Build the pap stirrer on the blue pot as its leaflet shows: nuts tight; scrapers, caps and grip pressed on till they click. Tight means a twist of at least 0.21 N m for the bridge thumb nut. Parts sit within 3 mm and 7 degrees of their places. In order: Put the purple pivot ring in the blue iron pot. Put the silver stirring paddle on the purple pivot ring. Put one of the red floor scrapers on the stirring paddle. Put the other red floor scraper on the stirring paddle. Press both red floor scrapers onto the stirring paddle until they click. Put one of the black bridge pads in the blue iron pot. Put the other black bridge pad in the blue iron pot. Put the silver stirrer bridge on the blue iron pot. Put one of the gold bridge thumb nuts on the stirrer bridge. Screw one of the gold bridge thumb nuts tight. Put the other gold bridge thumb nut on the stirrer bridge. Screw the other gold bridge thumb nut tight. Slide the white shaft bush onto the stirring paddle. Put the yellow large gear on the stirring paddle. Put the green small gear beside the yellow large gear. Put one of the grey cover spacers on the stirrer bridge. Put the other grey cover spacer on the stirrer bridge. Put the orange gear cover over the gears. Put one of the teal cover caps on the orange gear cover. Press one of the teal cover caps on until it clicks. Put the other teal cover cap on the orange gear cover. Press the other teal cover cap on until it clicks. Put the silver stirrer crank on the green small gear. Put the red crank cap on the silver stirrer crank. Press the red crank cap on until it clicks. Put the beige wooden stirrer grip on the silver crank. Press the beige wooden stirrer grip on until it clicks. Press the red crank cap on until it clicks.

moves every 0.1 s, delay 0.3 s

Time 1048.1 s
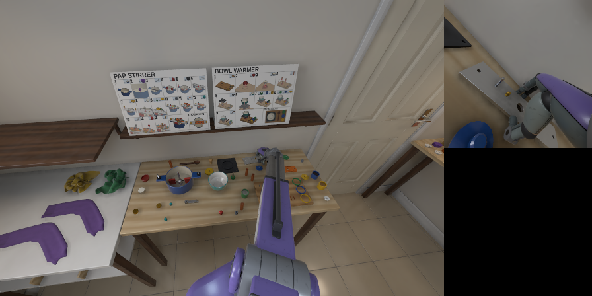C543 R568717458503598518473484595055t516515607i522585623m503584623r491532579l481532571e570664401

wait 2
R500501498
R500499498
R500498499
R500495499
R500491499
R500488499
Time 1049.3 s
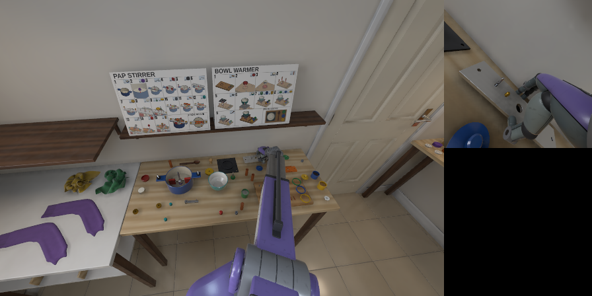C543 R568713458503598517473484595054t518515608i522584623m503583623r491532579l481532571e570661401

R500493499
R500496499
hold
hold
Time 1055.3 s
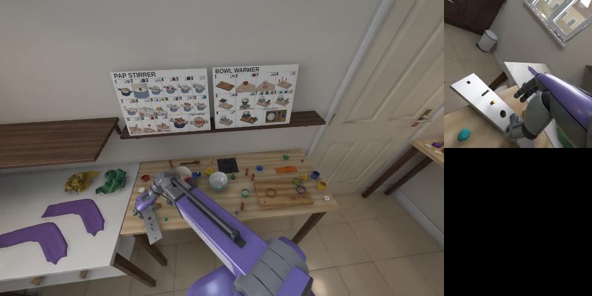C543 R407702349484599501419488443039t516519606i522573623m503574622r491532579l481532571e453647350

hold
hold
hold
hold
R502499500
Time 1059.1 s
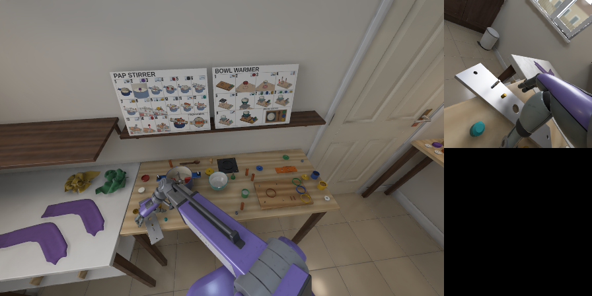C543 R408713349485599501419488443093t514470615i524604619m506605623r491532579l481532571e452658351

Rt500506501
Rt499502500
hold
Ri498500500m499493501
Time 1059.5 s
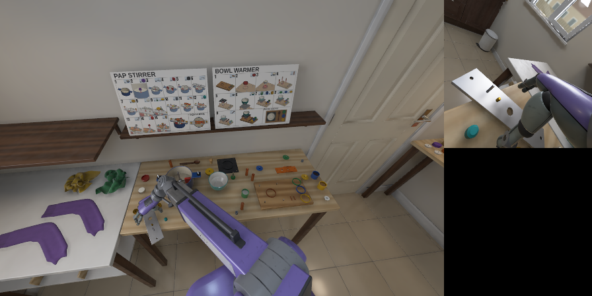C543 R407709349484599500419487443093t516488622i524604619m506605623r491532579l481532571e453654351

Ri496500500m498469498
Ri493500499m498449485
Ri493500499m500445472
Rm502463472
hold
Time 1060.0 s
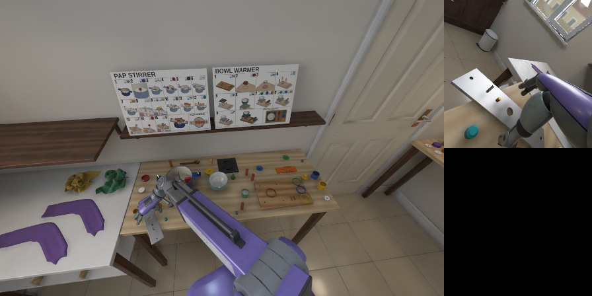C543 R407709349484599500419487443090t515490622i521604619m505586623r491532579l481532571e453655351

Rm501494491
Rm500496493
Rt500503500i500498501m500498494
Rt500507500i500495502
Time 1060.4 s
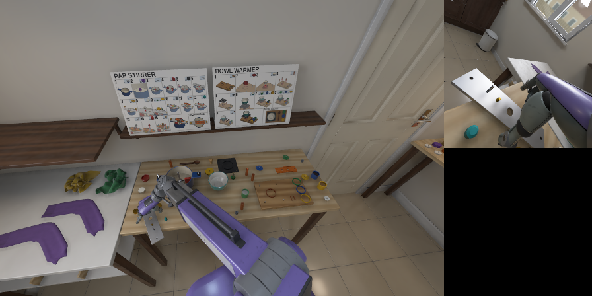C543 R407709349484599500419487443067t515490622i515604618m506539594r491532579l481532571e453655351

Rt500510500i500492502
Rt500511500i500490502
Rt500510497i500491501
Rt500511490i500492497
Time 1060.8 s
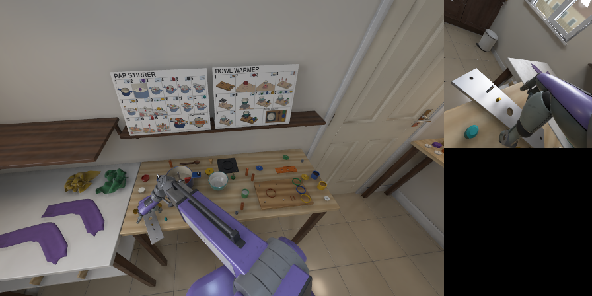C543 R407709349484599500419487443059t515495622i515600619m506537587r491532579l481532571e453655351

Rt500510487i500492492
Rt501509488i500491487
Ri501491487
Rt501505497i501496493
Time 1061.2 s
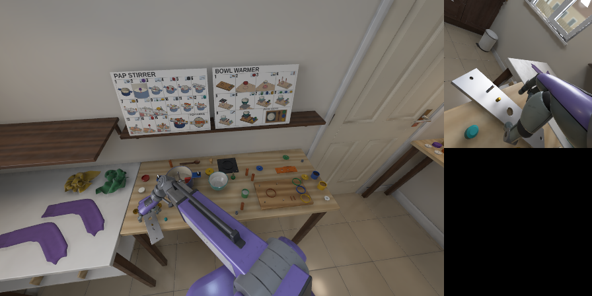C543 R407709349484599500419487443038t515509616i515588620m506537587r491532579l481532571e453655351

Rt500501499i500499499
Rt500506499i500496500m500499498r500499498l501500499
Rt500501499i500499498m500499500r500500499l501501500
Rt500503500i500498499
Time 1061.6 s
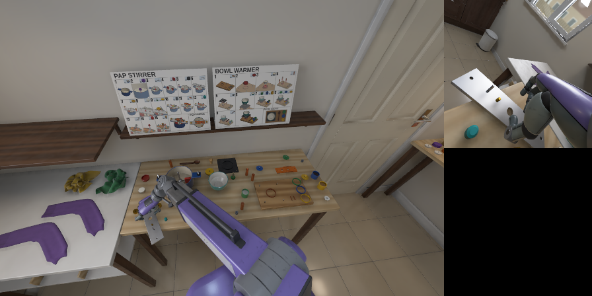C543 R407709349484599500419487443026t516517607i516579606m506537587r491532579l481532571e453655351

Rt500506499i501494498m500499497r500499496l501500497
Rt500499500i500499499m500501500r500499500l500500501
Ri500501499m500501501l500500501
Ri503495503m500497502r500500502
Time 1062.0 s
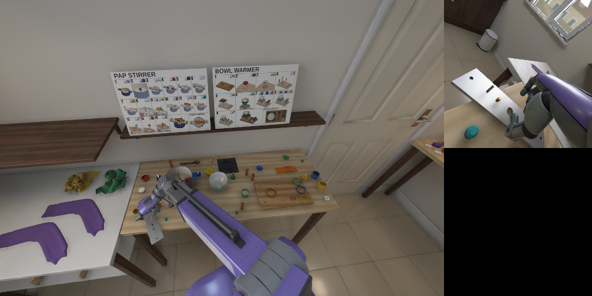C543 R407709349484599500419487443022t516520606i516577606m506536587r491532578l482532570e453655351

Ri504495503m500501505
Rm499507510
Ri502495502m499507510
Ri501495502m499508510
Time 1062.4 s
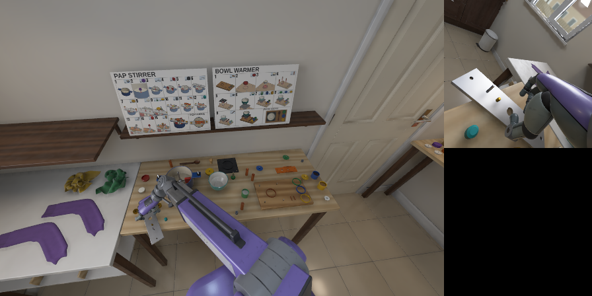C543 R407709349484599500419487443020t516519606i518573607m506535587r491531578l482532570e453655351

Ri500494502m500509509
Ri500494502m500509509
Ri500495501m500510508
Ri500498502m500511508
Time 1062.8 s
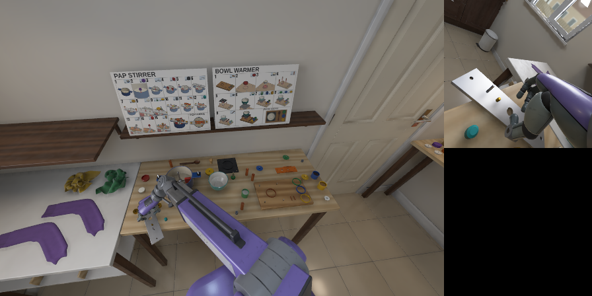C543 R407709349484599500419487443022t516519606i521567610m505543599r491531579l482532570e453655351

Ri500501502m500511507
Ri500502502m500512506
Ri500502502m500512505
Ri500503502m499513505
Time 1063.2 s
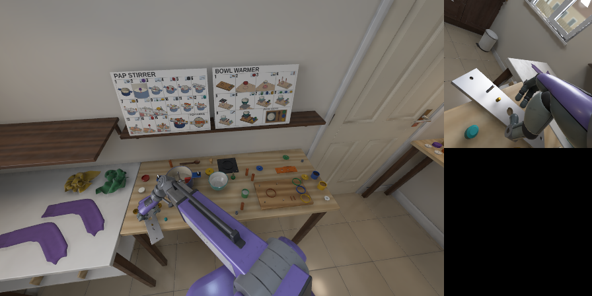C543 R407709349484599500419487443026t516519606i521562612m505556610r491531579l482532570e453655351

Ri500503502m499513504
R499499501500504500500i500503502m499514503
R496498503500509500500i500503502m500514502
R493497504500514500500i500503502m500512502
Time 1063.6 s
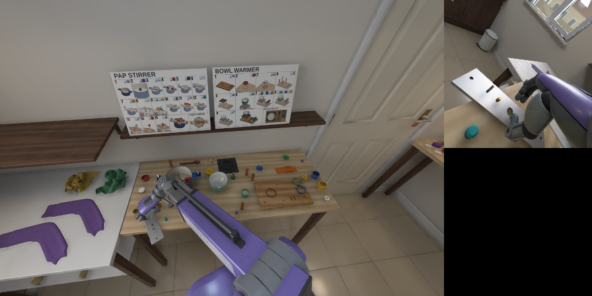C543 R407709349484599500419487443035t516519606i521565614m505572617r491531579l482532570e453655351

R491496505500518501500i500503502m500508502
R490497505500519501500i500503502m500506502
R490497506500519501500i500503502m500505501
R491497506500520500500i500503502m500505501
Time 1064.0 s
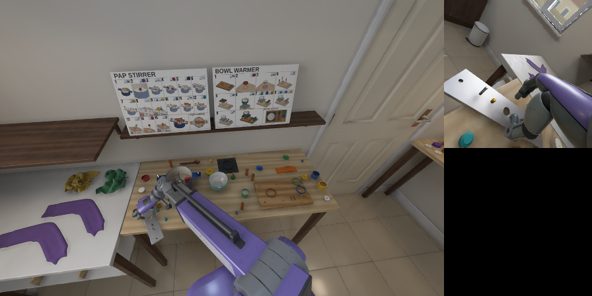C543 R405708351484599502411487456045t516519606i521569617m504588620r491531579l482532570e453654349

R492497507501520500500i500504502m500505501
R493497506501520501500i500504501m500504501
R494496506500520501500i500505501m500504501
R495496507500520501500i500505501m500503501
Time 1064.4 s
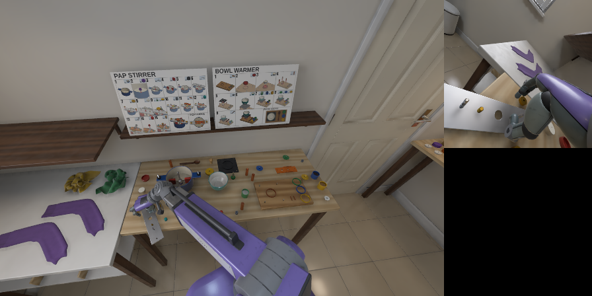C543 R401707354486599506402487483050t516519606i521573619m504594622r491531579l482532570e452653343

R495497507501519501500
R496497506501519500500i500504501m500501500
R497497506500519500500i500504501
R497497506500520500500i500504501
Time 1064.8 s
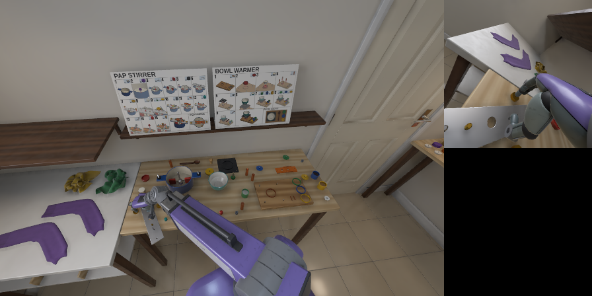C543 R398706357487599510402486512056t516519606i521579621m504599623r491531579l482532570e451652338

R498497506501520500500i500504500
R499496505501520500500i500505500
R500497505501520500500i500505500
R500497505501520500500
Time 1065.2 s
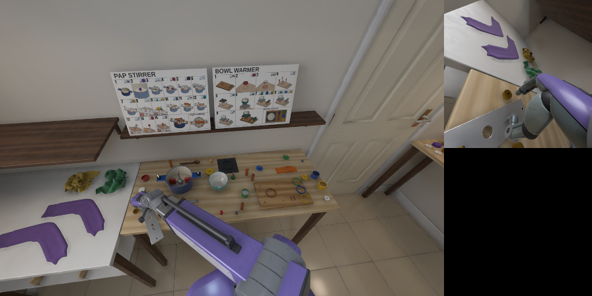C543 R396706359490599513409486539059t516519606i521584622m504600623r491531579l482532570e448652332

R501497504500519500500i500504500
R502497504501520500500i500504500
R502497504501520500500i500505499
R503497504501520500500i500506499
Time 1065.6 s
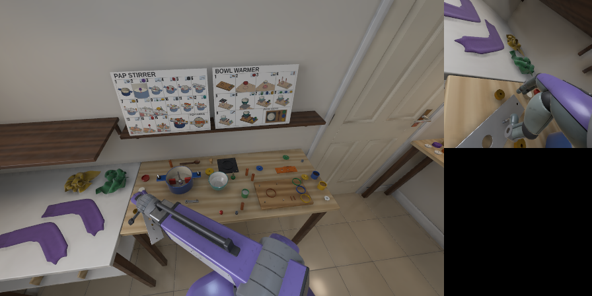C543 R396705361494599515424486563061t516519606i521590622m504600623r491531579l482532570e443651327

R503498502500519500500i500506499
R504498501500520500500
R504497501500520500500
R504497501501520499500
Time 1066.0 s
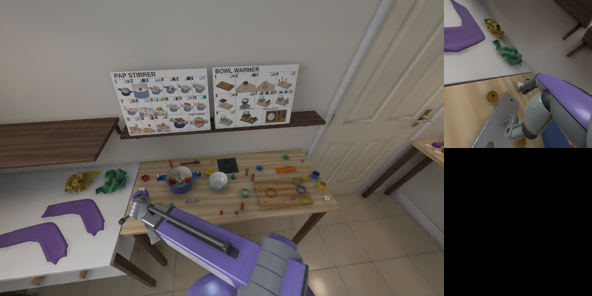C543 R397704363498599517444485582065t516519606i521596621m504600623r491531579l482532570e438650323

R505497500500520499500
R505497498500520500500
R505497498500520500500
R505498497500519499500
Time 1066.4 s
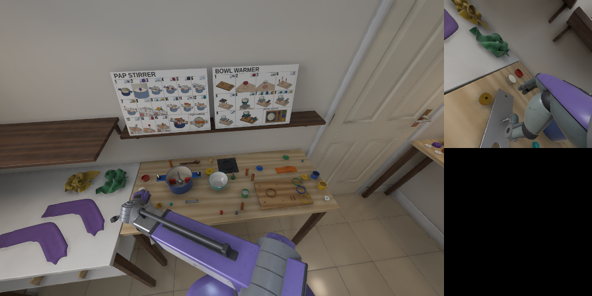C543 R398703363503599517470485594066t516519606i521599620m504600623r491531579l482532570e431650320

R505498496500519499500
R506497495500520499500
R505497495500520500500
R505497494500520500500
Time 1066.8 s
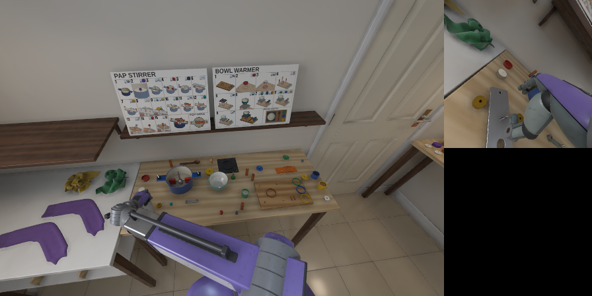C543 R400702362507599515498485599066t516519606i521599620m504600623r491531579l482532570e424650318

R505497493500519499500
R505497492500519499500
R505498492500519500500
R505498491499520500500
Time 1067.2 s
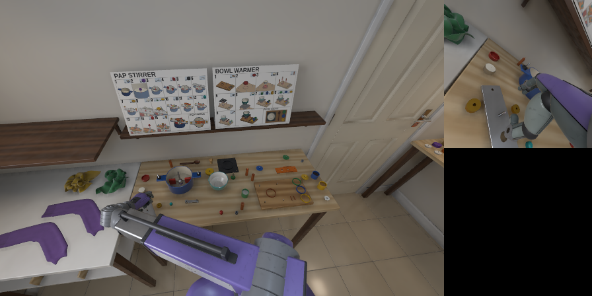C543 R402701360511599513527484595066t516519606i521599620m504600623r491531579l482532570e417649317

R504497490499520499500
R503497489499520499500
R502497489500519500500
R502497489500519500500
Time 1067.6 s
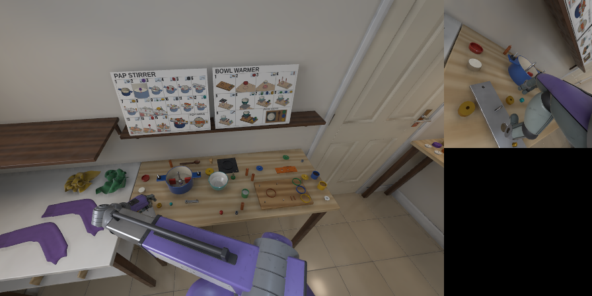C543 R404700356514599510553484584066t516519606i521599620m504600623r491531579l482532570e409649317

R502497490499518500500
R502498492499514499500
R502499495499509499500
R502499497499505500500
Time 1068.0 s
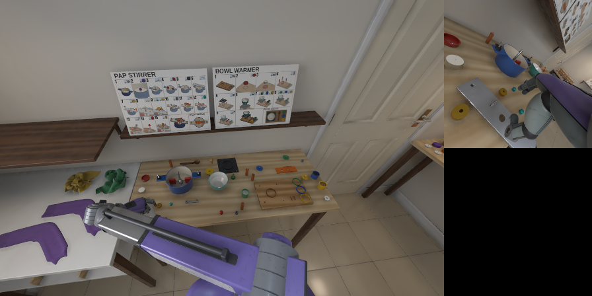C543 R405699351516598506574484566066t516519606i521599620m504600623r491531579l482532570e402648318

hold
R501499500500500500500
hold
R501501500
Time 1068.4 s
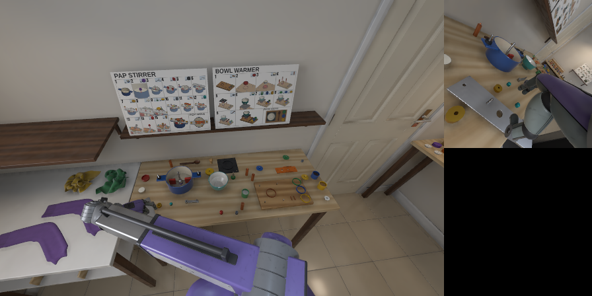C543 R405699349517598503581484556066t516519606i521599620m504600623r491531579l482532570e399648320

R500508500
R499517499500499500500
R499526499
R499530498500499500500
R499528498
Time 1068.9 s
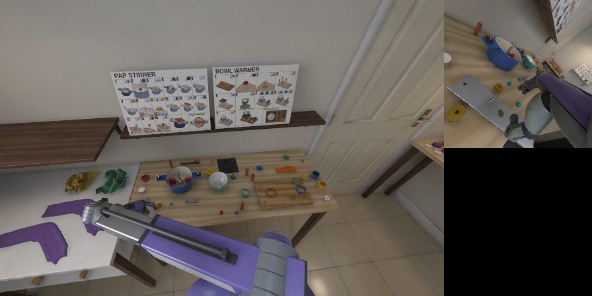C543 R405701349518598503581484557066t516519606i521599620m504600623r491531579l482532570e399649320

R500522499500499501500
R501516500
R501510500
R501505500
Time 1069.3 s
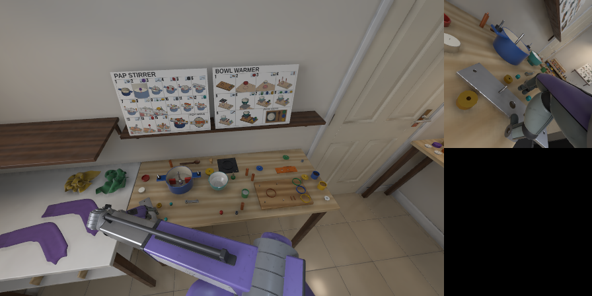C543 R404713348518598504580483558066t516519606i521599620m504600623r491531579l482532570e398660319

hold
hold
Ri500499500m500499500
Ri500489502m500485500
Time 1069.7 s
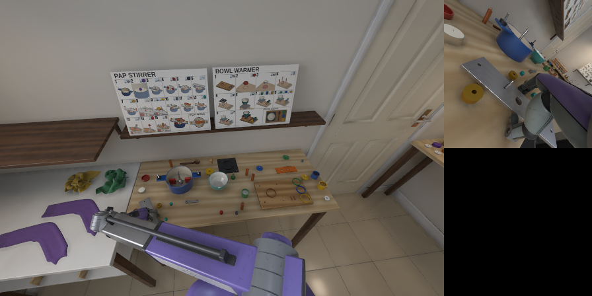C543 R404717348517598504580484558066t516519606i521599620m504600623r491531579l482532570e398664319

Ri500485503
Ri501485502m500486500
Ri501485501m500486499
Ri501485501m499486498
Ri500485501m499485498
Ri500485500m499486498
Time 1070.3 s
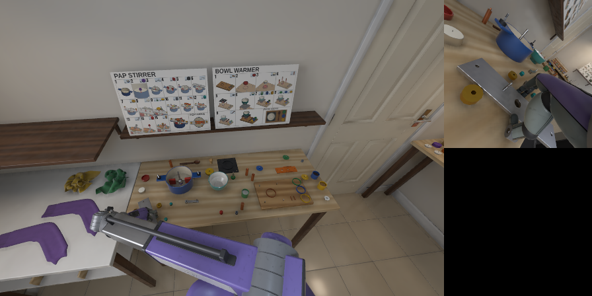C543 R404717348517598504580484558056t516518606i521589623m504588623r491531579l482532570e398664319

Rm500486498
Ri499487500
hold
hold
